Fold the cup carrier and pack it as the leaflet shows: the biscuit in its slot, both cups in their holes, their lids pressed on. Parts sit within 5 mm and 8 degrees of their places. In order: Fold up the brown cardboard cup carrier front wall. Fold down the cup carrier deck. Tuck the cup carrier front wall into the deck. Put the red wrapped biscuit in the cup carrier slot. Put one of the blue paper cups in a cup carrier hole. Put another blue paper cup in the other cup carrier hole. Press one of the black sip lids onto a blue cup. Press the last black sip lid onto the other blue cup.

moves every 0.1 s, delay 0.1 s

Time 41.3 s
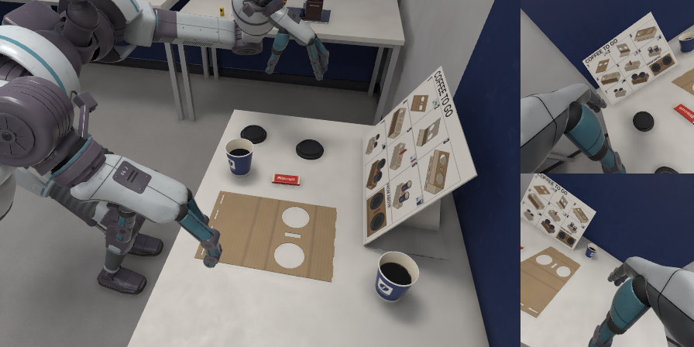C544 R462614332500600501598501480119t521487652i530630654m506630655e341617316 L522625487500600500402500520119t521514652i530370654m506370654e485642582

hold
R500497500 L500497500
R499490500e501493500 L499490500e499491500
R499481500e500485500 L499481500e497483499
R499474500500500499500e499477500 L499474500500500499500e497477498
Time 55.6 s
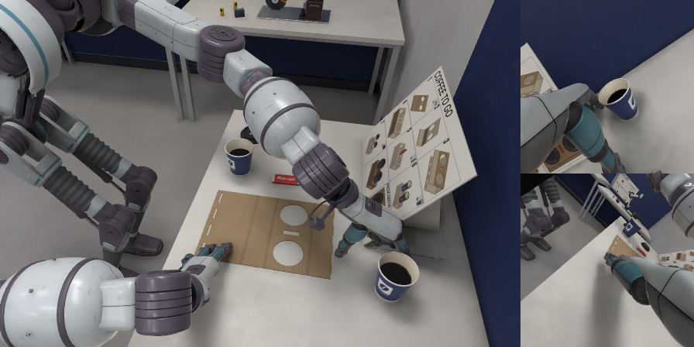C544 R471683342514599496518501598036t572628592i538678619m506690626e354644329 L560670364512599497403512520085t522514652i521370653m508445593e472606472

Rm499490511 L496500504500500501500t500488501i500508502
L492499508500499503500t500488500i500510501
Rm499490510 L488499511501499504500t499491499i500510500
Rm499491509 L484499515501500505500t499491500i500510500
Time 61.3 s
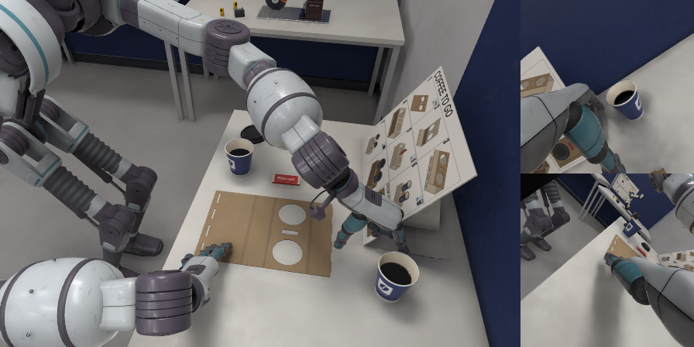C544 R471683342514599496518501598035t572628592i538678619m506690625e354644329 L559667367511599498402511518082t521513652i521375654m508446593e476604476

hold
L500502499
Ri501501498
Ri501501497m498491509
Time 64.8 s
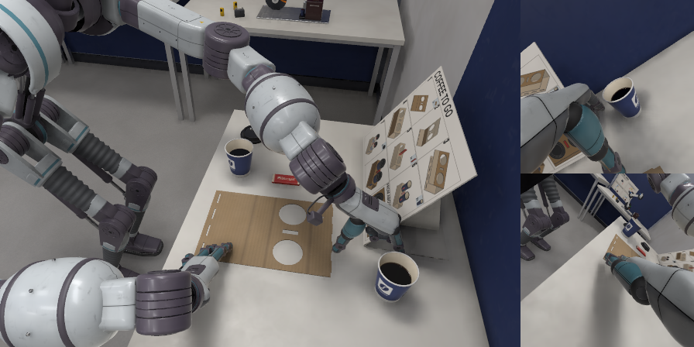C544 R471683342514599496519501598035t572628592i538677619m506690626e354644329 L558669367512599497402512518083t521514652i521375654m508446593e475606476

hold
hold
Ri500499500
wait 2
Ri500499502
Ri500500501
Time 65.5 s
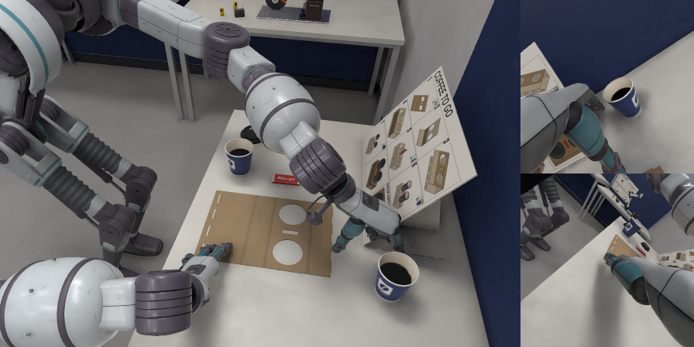C544 R471683342514599496519501598035t572628592i538677619m506690626e354644329 L558669367512599497402512518083t521514652i521375654m508446593e475606476

hold
hold
hold
hold
hold
Rm498491510
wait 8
Rm499491509
hold
hold
Rm499490510
hold
Ri500499500
hold
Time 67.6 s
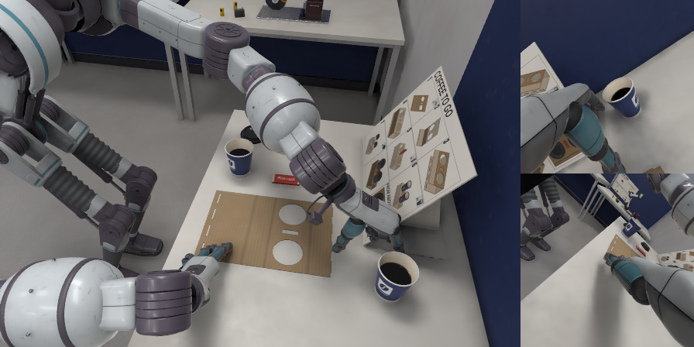C544 R471683342514599496519501598035t572628592i538677620m506690626e354644329 L559669367512599497402512518083t521514652i521375654m508446593e475606476

hold
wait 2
Ri500501500
hold
Ri500499501
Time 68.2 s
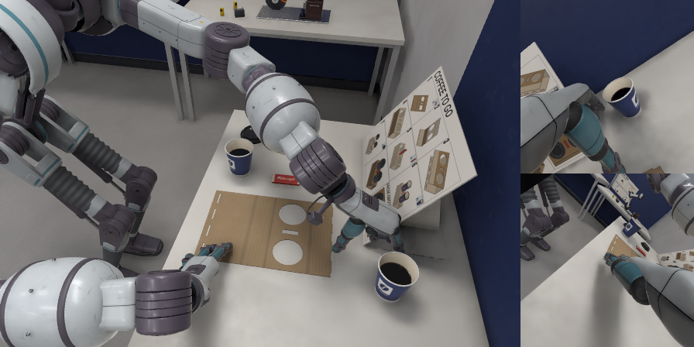C544 R471683342514599496519501598035t572628592i538678619m506690626e354644329 L558669367512599497402512518083t521514652i521375654m508446593e475606476

Ri500499501
L500501500t500498501i500503501
L498502502t500494501i500506500
L496502504500500501500t500491501i500509500
L492501508501500503500t500490501i500510500
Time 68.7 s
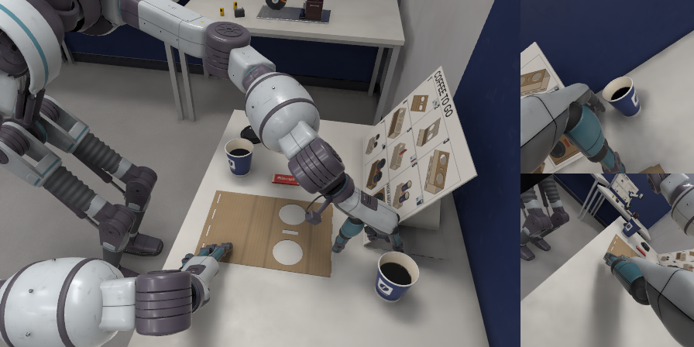C544 R471683342514599496519501598035t572628592i538677619m506690625e354644329 L558669367512599497403512519076t521510653i522381655m508446593e476606477

L487500511501499504500t500490500i500509499
L481500515501499506500t500490500i500510500
L478500518501499507500t500489500i500510495
L476500520501500508500t500490499i501510489e513499527
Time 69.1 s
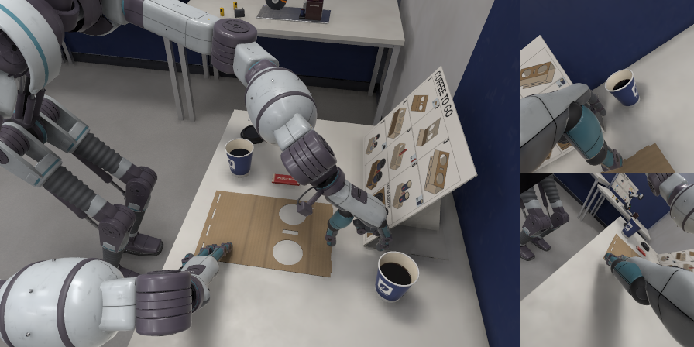C544 R471683342514599496519501598035t572628592i538677619m506690625e354644329 L551669372506600498402506518056t522497653i522394654m508446593e480607484

Ri500499501 L476500520502500508500t500490495i502510484e511498525
L478501518502499507500t501489488i502509485e509500521
Rm498491510 L482505514502499506500t502489483i501504492e506504516
L488511510501500505500t502492486i501504497e503506510
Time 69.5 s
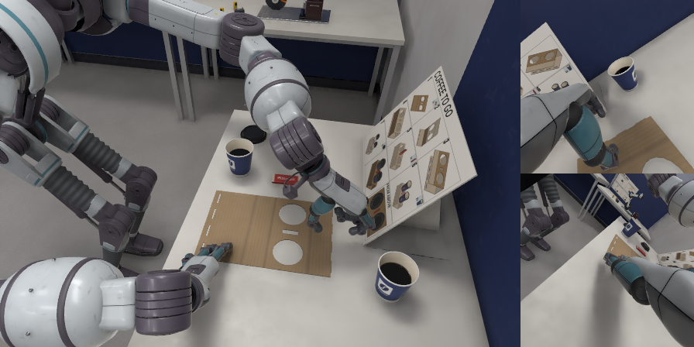C544 R471683342514599496519501598035t572628592i538677619m506689626e354644330 L541669381498600500401498517035t522482645i524408637m508446593e485607496

Rm499491510 L494516506501500504500t501496491i500503499
L498519503t500496496
L499520501
L499518500t500497500
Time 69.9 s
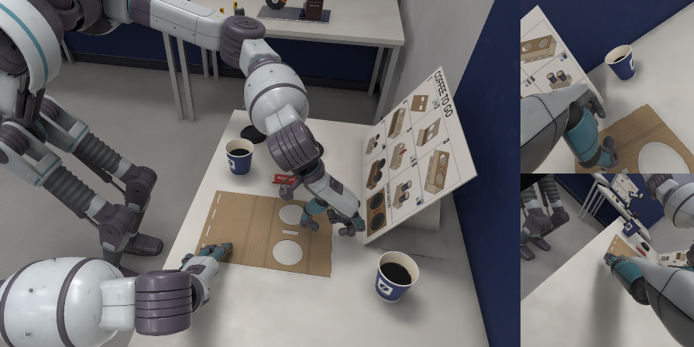C544 R471683342514599496519501598035t572628592i538677619m506690626e354644330 L538675383494600500402494517026t524475633i525411635m508446593e485610499

L498514500t500502502i500501500m500500499
L498510501t501500500i500500501
L498507500t500499499i500499500
Ri500500501 L499505500t500498499i500500501
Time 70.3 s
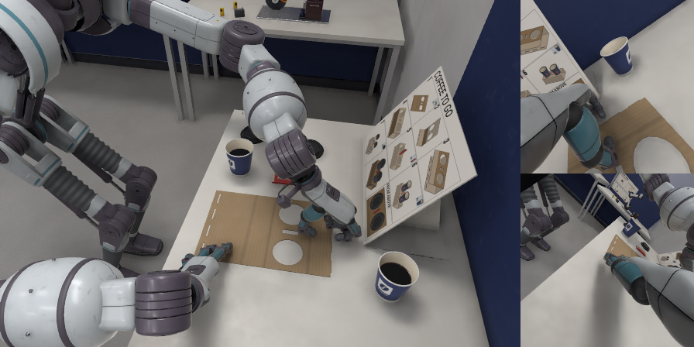C544 R471683342514599496519501598035t572628592i538677619m506690626e354644330 L537679383494600501402494517025t524474634i525412635m509446593e485613499

hold
Rm499491509 Li500500501
Ri500501499
Ri501500500
Ri500499501 L498504500
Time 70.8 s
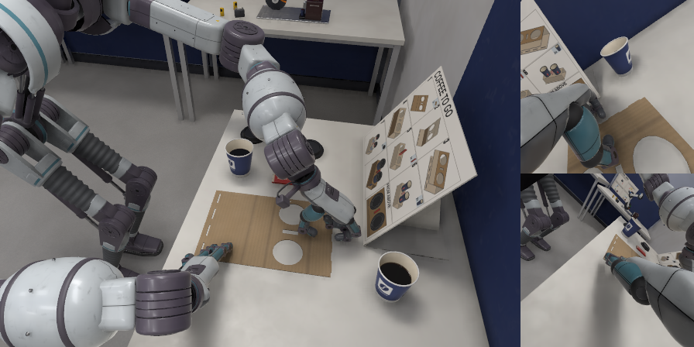C544 R471683342514599496519501598036t572628592i538678619m506690626e354644330 L537679383494600500402494517023t524473633i525411634m509446592e485614499

L496504500
L495504500
Ri500500499 L495504500
L494504500i499500502
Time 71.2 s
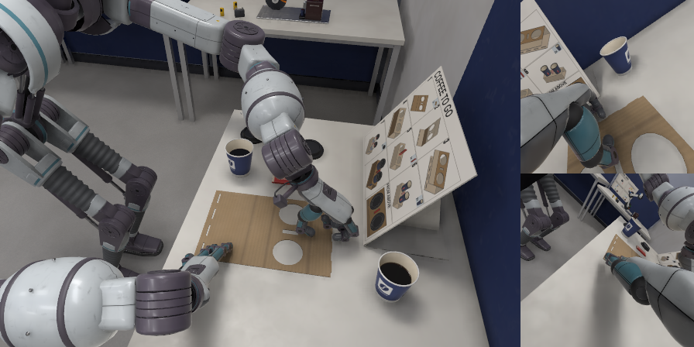C544 R471683342514599496519501598035t572628592i538678619m506690626e354644330 L535679383494600500402494516023t524473633i525411634m509446592e485614500

Ri500499501 L494504500e501498502
L494504500
Ri500499501 L494505501i500502501
L495506500
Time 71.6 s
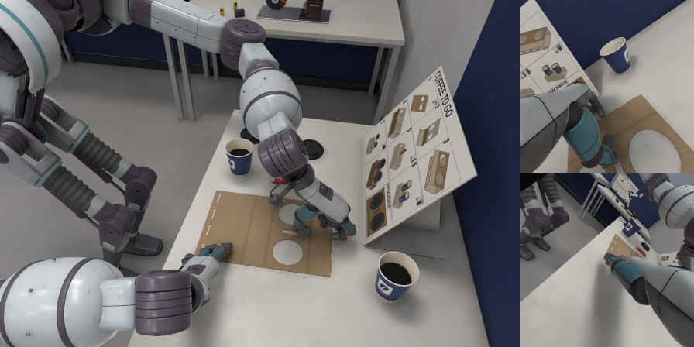C544 R471683342514599496519501598035t572628592i538678619m506690625e354644330 L533679384495600500402495517025t524473633i524408636m509446592e485613500

Li500505500
Li501506499
Rm499491510 Li501507499
Ri500499501
L497505499i501508499
Ri500499502 L497503499
Rm498491509 L497502499i501509499
Ri500500501m498491509 L497501499i501509499
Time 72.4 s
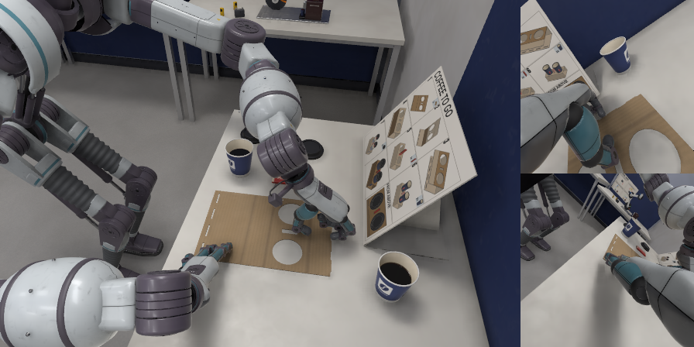C544 R471683342514599496519501598035t572628592i538677619m507690626e354644330 L533679384494600500401494516025t524473633i524408636m509446592e485613501

L497500499i501510498
Ri500501499 L496498498
L496496498
Ri499499500 L495495497i501509497
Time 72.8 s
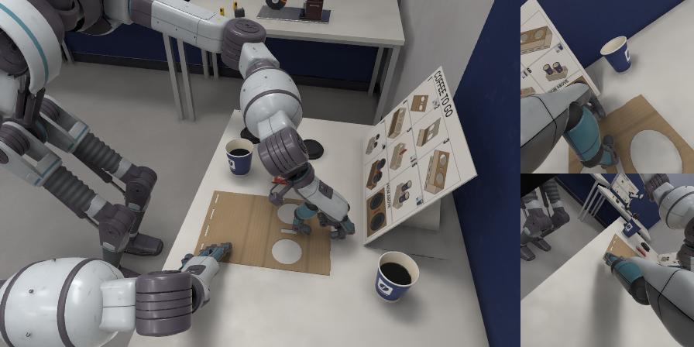C544 R471683342514599497518501598035t572628592i538678620m507690626e354644330 L533678384494600501402494516024t524473633i524410637m509446592e485613501

Ri499499501m496491509
Ri500500499 Li502510496
Ri500499501 L497501498
Ri500499501m495491509 Li502510496
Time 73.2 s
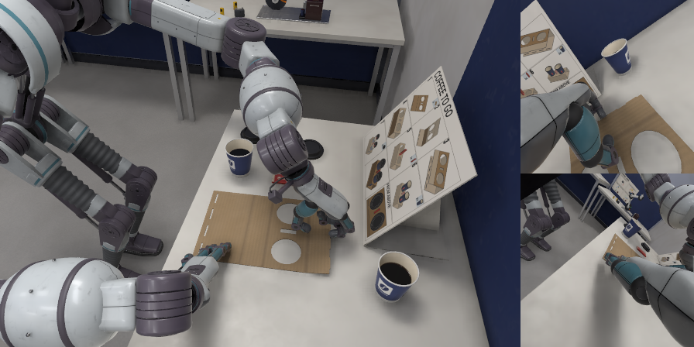C544 R471683342514599497518501598035t572628592i537678619m508689626e354644330 L533677384494600501402494516024t524473633i525410636m509446592e486612501

hold
Li501510496
Rm494491510 L496499498
L494496498500499500500
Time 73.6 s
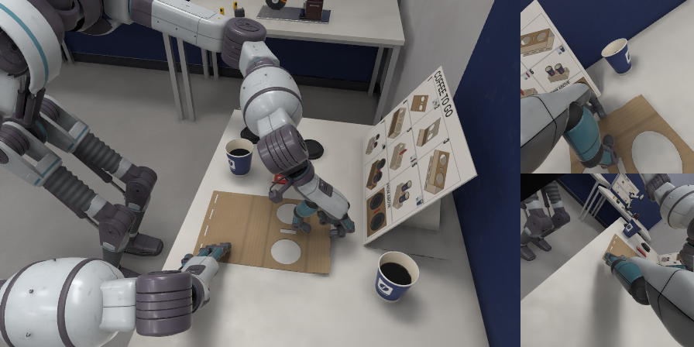C544 R471683342514599497518501598035t572628592i537677619m508689626e354644330 L533677384494600501402494516024t524473633i525411635m509446592e486612501

L491490498
Rm493491509 L487484498
L484478499500500501500e504488503
L486474501i499497501e505485505
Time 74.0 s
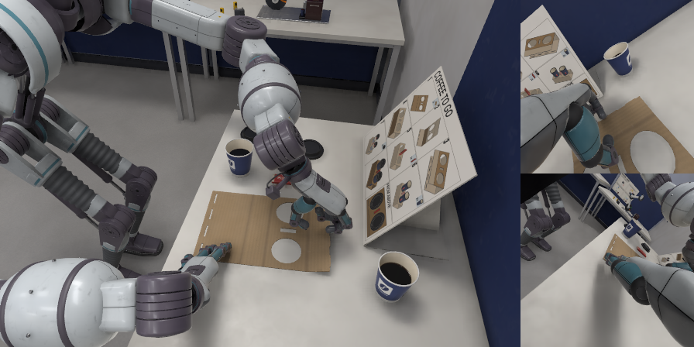C544 R471683342514599497518501598035t572628592i537677620m506690626e354644330 L530673384494600500401494515020t524473633i526418633m509446592e486611502

Ri501499501 L486471502i499493503e505484505
L483469503i499492503e504485506
Rm497491510 L479469504e503485506
Ri502500500 L476472503e503487505
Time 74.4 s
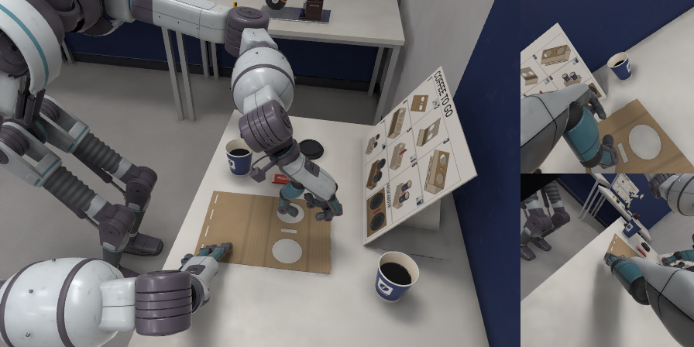C544 R471683342514599496518501598035t572628592i537677620m505690626e354644329 L523661385494600500401494515022t524473633i525413635m509446592e488605504

L477477502t500503500i499497500e503489503
Rm497491508 L480483502t499506504i498494504
Rm498492508 L494485501t495509510i497491509
Rm498491509 L514488499t496510514i497491513
